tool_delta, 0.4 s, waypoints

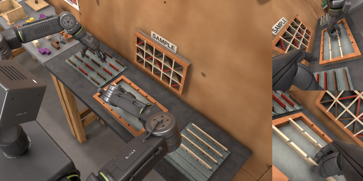R -44 971 697, -11 99 -1, 67 8 74, 4, tips 13 32 105, 18 50 105, 4 49 102, -9 33 55, -17 33 50. L -191 852 887, 0 100 0, -97 0 26, 81, tips 13 11 103, 20 -89 104, 6 -90 105, -8 -33 56, -18 -33 50. Base. Camera 995, 0 78 63, 100 0 0

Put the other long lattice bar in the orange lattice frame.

R473499469500500500508t500494500i500503500m500504501r500500500l500500500 L500500500500501501500t500500500i500500500r500500500l500500500 B500500500
